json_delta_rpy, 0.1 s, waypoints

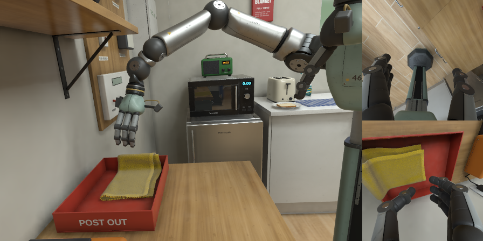R 652 -540 180, 34 7 -94, 67 68 30, 30, tips 0 -25 145, 23 23 147, 0 23 147, -23 23 147. L 486 -16 336, 0 0 -100, 0 -100 0, 126, tips 0 76 145, 23 -74 147, 0 -74 147, -23 -74 147. Camera 970 87 414, -64 -73 -26, -74 67 -7

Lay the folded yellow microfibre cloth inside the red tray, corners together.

{"right": {"position": {"x": 18.9, "y": 19.5, "z": 1.1}, "rotation": {"roll": 1.4, "pitch": -2.8, "yaw": 0.0}, "thumb": {"thumb_x": 0.0, "thumb_y": -0.7, "thumb_z": -0.2}, "index": {"index_x": 0.0, "index_y": 0.1, "index_z": -0.1}, "middle": {"middle_x": 0.0, "middle_y": 0.6, "middle_z": -0.1}, "ring": {"ring_x": 0.0, "ring_y": -0.6, "ring_z": 0.0}}, "left": {"position": {"x": 0.4, "y": -0.4, "z": -0.1}, "rotation": {"roll": 0.0, "pitch": -0.1, "yaw": 0.0}}}
